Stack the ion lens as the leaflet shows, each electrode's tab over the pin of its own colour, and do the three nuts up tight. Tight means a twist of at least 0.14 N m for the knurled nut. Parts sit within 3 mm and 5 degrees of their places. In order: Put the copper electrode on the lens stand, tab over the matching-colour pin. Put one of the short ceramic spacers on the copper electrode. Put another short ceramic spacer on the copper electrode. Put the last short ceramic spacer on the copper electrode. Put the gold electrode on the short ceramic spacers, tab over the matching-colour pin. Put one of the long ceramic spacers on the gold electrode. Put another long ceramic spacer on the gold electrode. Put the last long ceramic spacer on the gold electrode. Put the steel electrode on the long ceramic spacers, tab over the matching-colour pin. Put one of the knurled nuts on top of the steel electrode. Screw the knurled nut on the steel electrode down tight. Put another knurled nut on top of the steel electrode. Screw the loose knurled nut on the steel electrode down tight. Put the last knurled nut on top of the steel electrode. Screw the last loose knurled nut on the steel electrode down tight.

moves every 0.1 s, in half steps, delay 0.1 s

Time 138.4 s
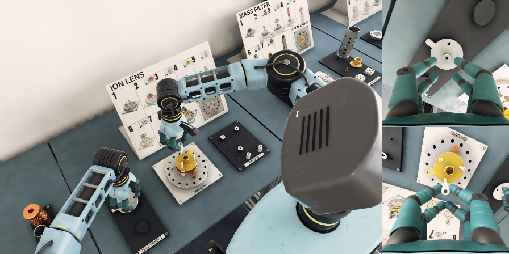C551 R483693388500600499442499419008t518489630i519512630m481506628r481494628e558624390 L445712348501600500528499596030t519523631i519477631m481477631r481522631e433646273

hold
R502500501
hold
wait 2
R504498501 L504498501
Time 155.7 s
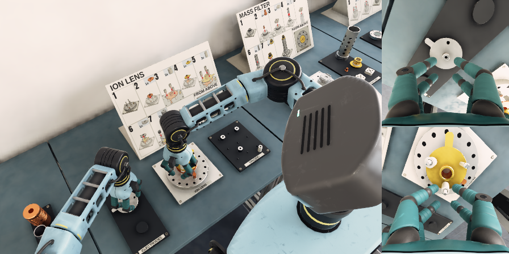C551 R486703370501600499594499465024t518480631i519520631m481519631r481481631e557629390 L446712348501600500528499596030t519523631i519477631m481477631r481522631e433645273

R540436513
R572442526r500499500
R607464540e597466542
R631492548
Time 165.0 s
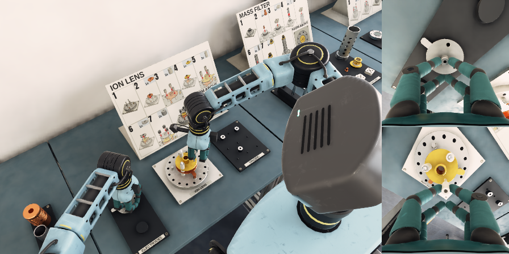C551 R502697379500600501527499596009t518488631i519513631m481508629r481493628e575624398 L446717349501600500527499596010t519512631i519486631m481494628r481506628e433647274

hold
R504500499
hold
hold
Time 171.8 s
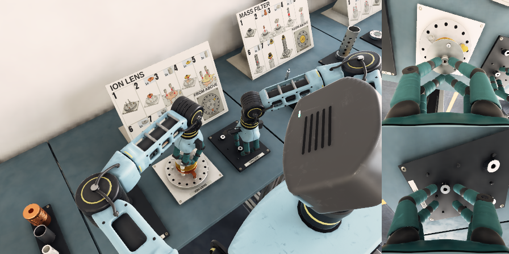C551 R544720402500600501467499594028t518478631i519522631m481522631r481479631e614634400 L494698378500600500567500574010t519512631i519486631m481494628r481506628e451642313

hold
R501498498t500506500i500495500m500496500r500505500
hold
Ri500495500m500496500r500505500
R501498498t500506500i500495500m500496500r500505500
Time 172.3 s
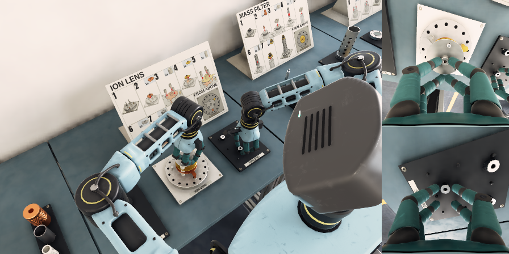C551 R544720402500600501467499594022t518482631i519520631m481520631r481481631e614634400 L494698377500600500567500574010t519512631i519486631m481494628r481506628e451642313

Ri500495500m500496500r500505500
Ri500495500m500496500
Ri500498499m500499500r500501500
Rt500506498i500492497m500495498r500506498
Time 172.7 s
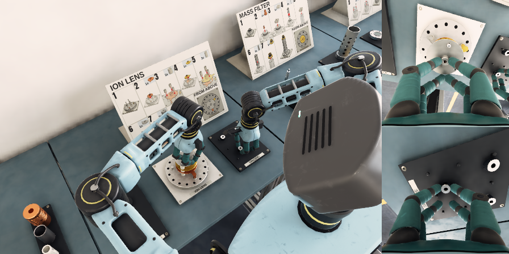C551 R544720402500600501467499594014t518486632i519516632m481515631r481487631e614634400 L494698377500600500567500574010t519512631i519486631m481494628r481506628e451642313

Rt500509496i500487494m500490496r500511495
Rt500510496i500486494m500489496r500511495
Ri500486495 Lt500495499i500509497m500504499r500496499
Rm500496499r500504499 Lt500501500i500501500m500499500r500499500
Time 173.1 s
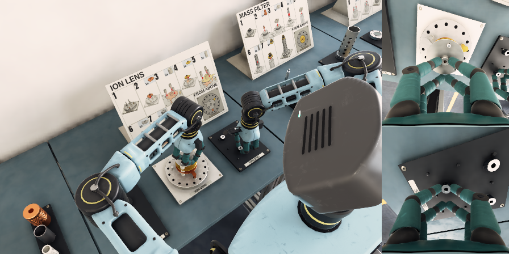C551 R544720402500600501467499594012t518487631i519515631m481508628r481495628e614634400 L494698377500600500567500574010t519512631i519486631m481494628r481506628e451642313

Ri500487496r500503499 Lt500502500i500498500m500498500r500502500
Rt500508497i500488496m500497499 Lt500504500i500496500m500496500r500504500
Rt500507497m500498499r500502499 Lt500506500i500493500m500493501r500509501
Rt500506498i500489496m500499500r500501500 Lt500507500i500493500m500491502r500510502
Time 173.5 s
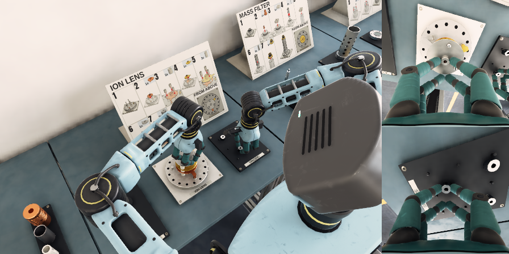C551 R544720402500600501467499594012t518487631i519516631m481508629r481494628e614634400 L494698377500600500567500574016t519516631i519483631m481491628r481508628e451642313

Ri500490496 Lt500504500i500497500m500491502r500510502
Rm500500499 Lm500493502
R500488498r500500499 L498492492r500505501
R499468496t500505498i500491497m500501500r500499500 L490476484
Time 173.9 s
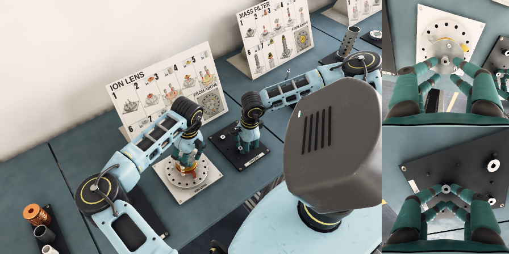C551 R544720402500600501467499594012t518487631i519516631m481508629r481494629e614634400 L494698377500600500567500574026t519521631i519479631m481482630r481518630e451642313

R488442493500496500500 L473470465
R468420485500490500500t501506498i500489496m500498500r500501500 L452472440
R440406474500480500500t501508498i500488496m500497499r500503499 L427480413m500499500
R412404460502468500500m500496499 L410486392
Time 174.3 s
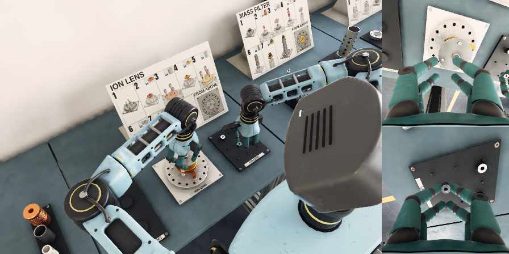C551 R542712401499600501465499594012t518487631i519516631m481509629r481493628e615631399 L490694373500600500567500574025t519521631i519479631m481480631r481520631e447641309

R389406451501456498500m500497499 L399484383498500499500
R378408447500448498500t500506498i500490497m500499500r500501500e384456506 L396478379
R373418445500448500500t500505498i500492497m500502500r500499500 L399472381
R375438442498452500500t500503498i500493498m500503501r500497501 L402472384
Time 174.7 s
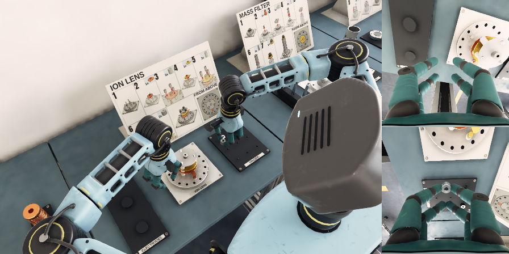C551 R523695394500600501442499582012t519487632i519516632m481508629r481494629e601625401 L473691353501600501567499574025t519521631i519479631m481480631r481520631e436639289

R384466446500460502500t500503499i500494498m500504501r500496501 L412474394
R402494452500470502500t500502499i500495498 L424476407
R427516464500480502500t500505498i500492497m500501500r500500501 L440480424
R455530478t500506497i500490496m500497499r500503499 L455486441
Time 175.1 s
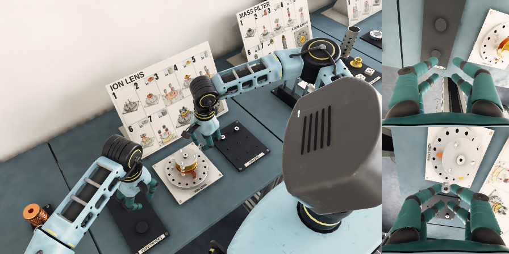C551 R507689386500600501427500568013t519487632i519516632m481511629r481491629e581622399 L460687338501600501567499574025t519521631i519479631m481480631r481520631e431637267

R479530491t500507497i500489496m500495498r500505498 L470490460
Rt500507497i501488495m500495498
Rt500508497i501486495m500495498r500505498
hold
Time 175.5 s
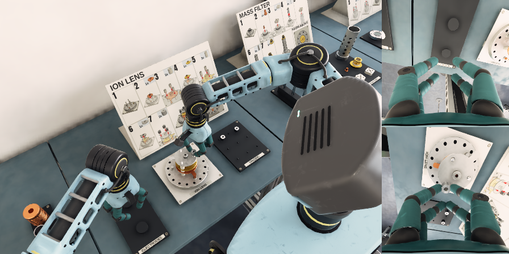C551 R501694383500600501424499565012t519487631i519515631m481508628r481494628e574624398 L453685331501600500567499574025t519521631i519479631m481480631r481520631e432636257

Rm500496498
Ri501486495
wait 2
R504500501i501487495m500497499
L504498501
hold
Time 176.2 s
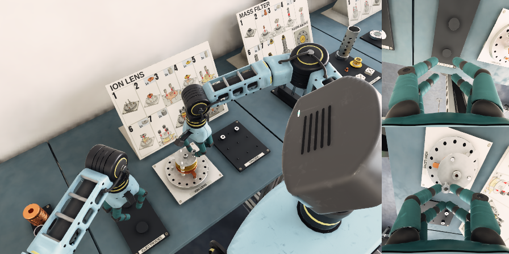C551 R501694383500600501424499565012t519487631i519515631m481508628r481494628e575625398 L453685330501600500567500574025t519521631i519479631m481480631r481520631e432636257

Ri501487495r500503499
R504498499i501487495m500497499
Ri501487495
Ri501488495
Rt499507498i502488495r500502499
Ri502488495m500498499
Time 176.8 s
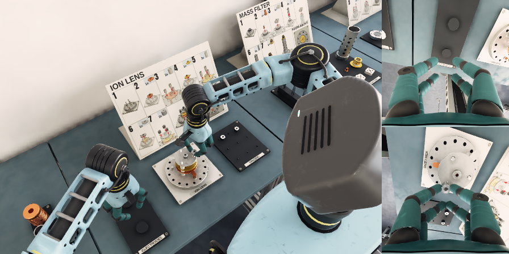C551 R501694383500600501424499565012t519487631i519515631m481508628r481495628e575625398 L453685331501600500567500574025t519521631i519479631m481480631r481520631e432636257

Ri502488496
R501500498i502489496
R501502498i502489496r500501499
R501504498t500506498i502490497m500499500
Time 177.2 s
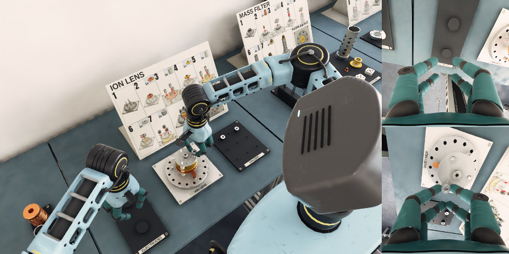C551 R501694383500600501424499565012t518487631i519515631m481508628r481494628e575625398 L453685331501600500567500574025t519521631i519479631m481480631r481520631e432636257

R504506499i502490497r500500499
R504506499i502491497m500500501r500501500
R504508499i502491496r500500501
R502506500i502491496
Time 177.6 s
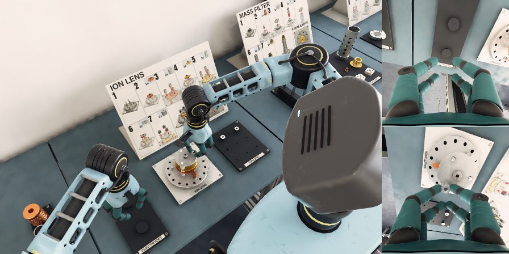C551 R501695383500600501424499565012t518487631i519515631m481508629r481494628e575625398 L453685331501600500567500574025t519521631i519479631m481480631r481520631e432636257

R502504500500504500500t501505498i501491496m500500499
R505502497500528500500i501492498m500501500r500499500
R508500492500554500500t500504499i501493498m500502500
R510500489500576502500i501493498m500501500e502492500
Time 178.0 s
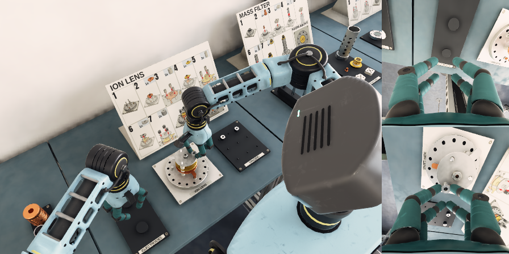C551 R501696383500600501429499571012t519487631i519515631m481509629r481493629e574626398 L453685331501600500567500574025t519521631i519479631m481480631r481520631e432636257

R509500487500584502500t500505499i501491497m500499500e500488498
R509500485500588500500t500505498i501491497r500501500
R507500486500584500500i501491497m500499500
R506500490498560500500i501492497m500501500r500499500
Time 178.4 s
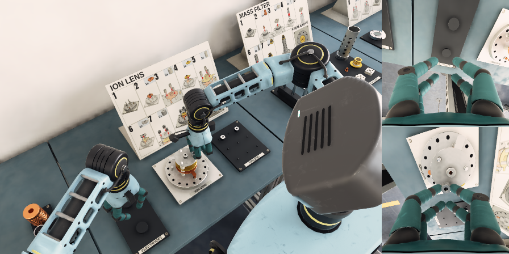C551 R502696381500600501469499595012t518487631i519516631m481509629r481493629e575624398 L453685331501600500567500574025t519521631i519479631m481480631r481520631e432636257

Rt500504499i501493497
R503498497500512500500i501493497m500502500
R504498499500504500500i501491497m500500499r500501500
Rt500506498i501490497m500498499r500502499
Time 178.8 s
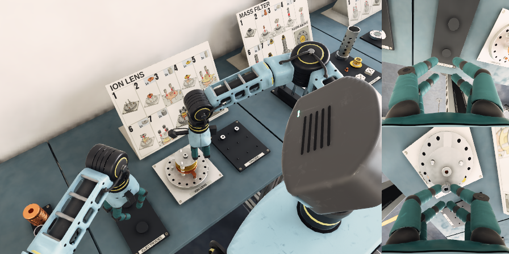C551 R502696380500600501489499599013t518487631i519516631m481510629r481492629e575623398 L453685331501600500567500574025t519521631i519479631m481480631r481520631e432636257

Ri501490497
R504500499t500503499i501495499m500499500r500501500
Rt500499500i500501500m500501501r500499501
Rt500498500i500503500m500504501r500496501
Rt500496500i500504500m500506501r500494501
Rt500492500i500507500m500508501r500490501
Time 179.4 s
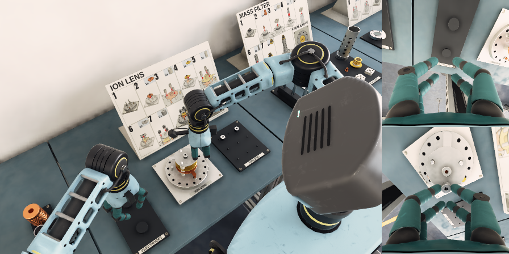C551 R502696380500600501489499599016t518485632i519518631m481510629r481492629e575623398 L453685331501600500567500574025t519521631i519479631m481480631r481520631e432636257

Rt500494500i500505500m500507501r500491501
Ri500501499m500506501r500492501
Rm500504501
R504500507500502500500i500498500m500503501
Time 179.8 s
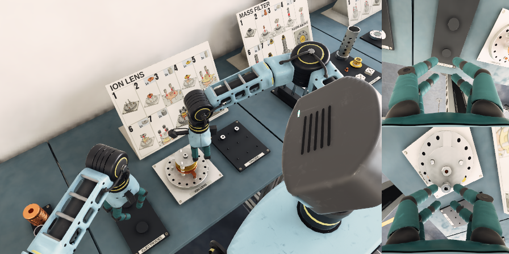C551 R502697380500600501489499599027t518479632i519522631m481518630r481482631e575623398 L453685331501600500567500574025t519521631i519479631m481480631r481520631e432636257

R505504519500506500500i500499500
R497506530r500499500
R481506533
R476502502t501502499
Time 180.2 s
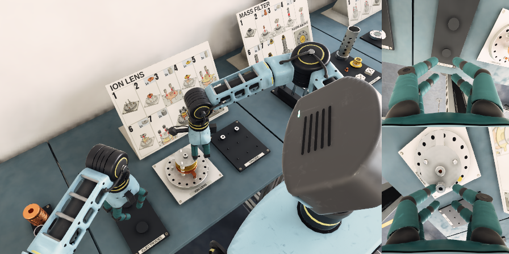C551 R501697383501600500491500600029t518476632i519521631m481520631r481480631e575624398 L453685330501600500567500574025t519521631i519479631m481480631r481520631e432636257

R484502450t501506498
R504502433t501509498
R526500455
R541498482t500501500
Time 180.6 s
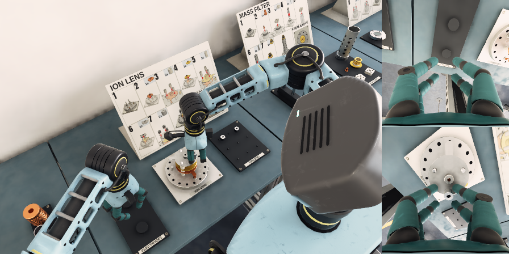C551 R499698379501600501491499600025t519479631i519521631m481520631r481480631e572624397 L453685331501600500567500574025t519521631i519479631m481480631r481520631e432636257

R552500483t500499500 L506496499500500500500
R547500507i500492498
R528500557i500488498e531500509
R501500578i500489498
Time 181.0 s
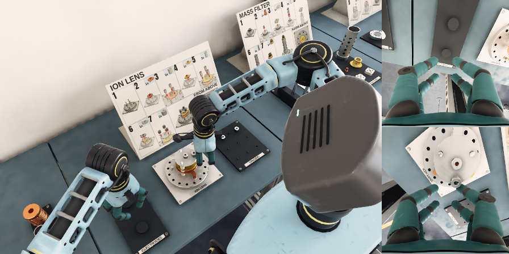C551 R505698377500600501492499600031t519480631i519528632m481520631r481480631e577623398 L453685331501600499567500574025t519521631i519479631m481480631r481520631e432636257

R479500548i500497499
R465500515i500501500
R458498504 L501500498
R459498483t501501500
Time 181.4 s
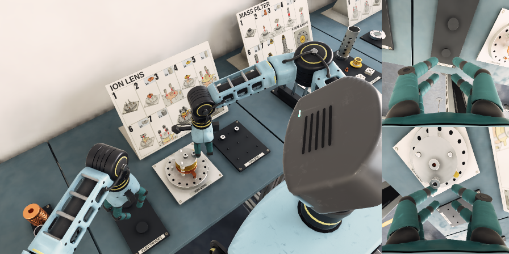C551 R504698385501600500491500600026t517477631i519519630m481520631r481480631e577624398 L454685331501600499567500574025t519521631i519479631m481480631r481520631e432636257

R467498440
R489500429t502509499
R518500454
R543496481500502502500t500502500
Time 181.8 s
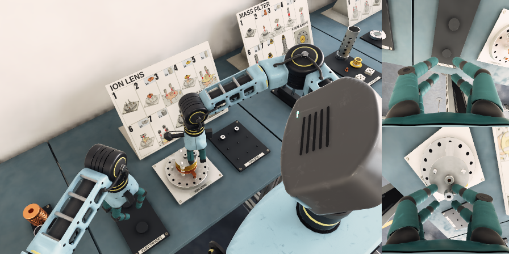C551 R499698377501600501491499600024t519480631i519520631m481520631r481480631e572624397 L452686331501600499567500574025t519521631i519479631m481480631r481520631e432636257

R556498484t500499500i500499500
R551500508i500494499
R527498559i500489498
R497498579i500489498
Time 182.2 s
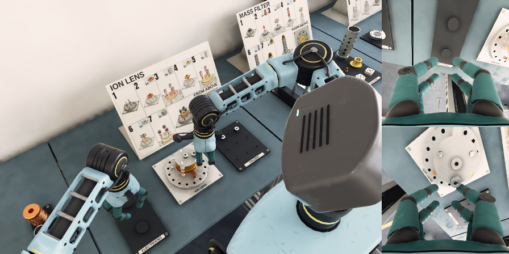C551 R506698377500600501492499600029t519480631i519525632m481520631r481480631e577623398 L454685331501600499567500574025t519521631i519479631m481480631r481520631e432636257

R475500549i500497499
R463502515e467498490
R456500505i500502500e455502486
R459498483e457500486
